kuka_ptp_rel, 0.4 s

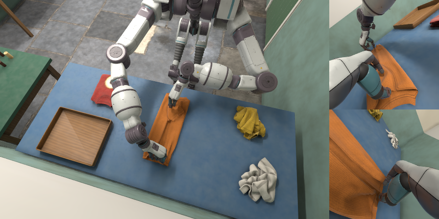R joints 116 19 -93 54 112 -46 -72, 992 -1 37, 37 -1 -93, 4 100 0, 15, tips 21 33 153, 23 83 155, 9 54 92. L joints 98 40 -83 133 27 -89 80, 607 4 44, 11 -2 -99, -98 16 -12, 35, tips 21 -20 153, 21 -96 154, 9 -54 93. Torso joints 352. Base. Camera 1092 94 1053, -38 -12 -92, -26 96 -2

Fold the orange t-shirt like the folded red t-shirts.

R: PTP_REL {A1 2.62, A2 1.10, A3 -1.45, A4 1.36, A5 -0.21, A6 -0.16, A7 10.02}
R: GRIP(23.5)
R: SET_thumb({thumb_x 0.5, thumb_y -3.1, thumb_z -0.1})
R: SET_index({index_x 0.2, index_y 3.4, index_z 0.0})
L: PTP_REL {A1 2.47, A2 1.70, A3 3.30, A4 -0.16, A5 6.00, A6 1.99, A7 -2.18}
L: GRIP(30.3)
L: SET_thumb({thumb_x -0.3, thumb_y -2.5, thumb_z 0.0})
L: SET_index({index_x 0.5, index_y 1.9, index_z 0.6})
SET_torso({t1 1.0})
